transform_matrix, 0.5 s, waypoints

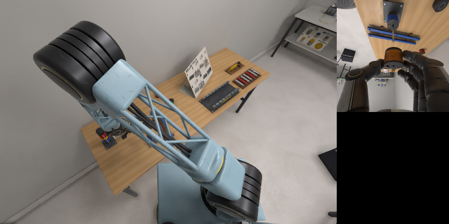R 483 312 1056, 42 -48 -77, 78 62 5, 43, tips 0 -33 176, 30 32 178, 0 34 178, -30 26 177. Base. Camera 11 200 1894, 55 -3 -83, -6 -100 0
matrix: -0.453 0.784 0.425 0.483 0.624 0.619 -0.477 0.312 -0.637 0.049 -0.769 1.056; gripper: 0.043; thumb: 0.000 -0.033 0.176; index: 0.030 0.032 0.178; middle: 0.000 0.034 0.178; ring: -0.030 0.026 0.177
base: 0.000 0.000 0.000

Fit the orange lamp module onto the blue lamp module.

matrix: -0.475 0.786 0.396 0.490 0.641 0.617 -0.456 0.304 -0.603 0.038 -0.797 1.026; gripper: 0.028; thumb: 0.000 -0.022 0.173; index: 0.030 0.028 0.177; middle: 0.000 0.023 0.175; ring: -0.030 0.024 0.177
